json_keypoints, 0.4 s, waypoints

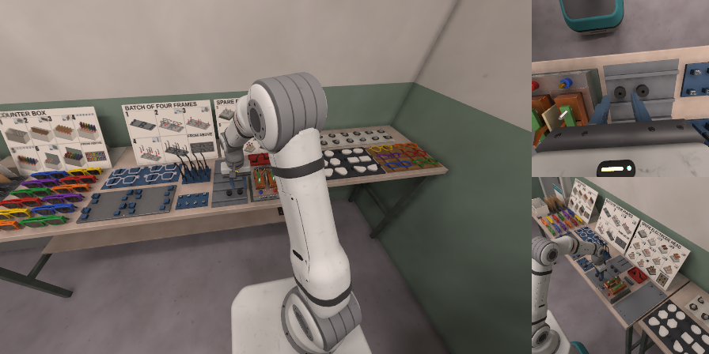R 534 164 55, 0 0 -100, 2 100 0, 38. Base. Camera 4 136 616, 70 -12 -70, -17 -99 0
{"arm": {"points": [534.5, 164.0, 175.1, 533.4, 134.9, 55.2, 534.5, 192.9, 55.1]}, "base": [0.0, 0.0, 0.000]}

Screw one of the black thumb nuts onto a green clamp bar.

{"arm": {"points": [535.5, 164.1, 142.4, 534.4, 135.0, 22.4, 535.4, 193.0, 22.4]}}
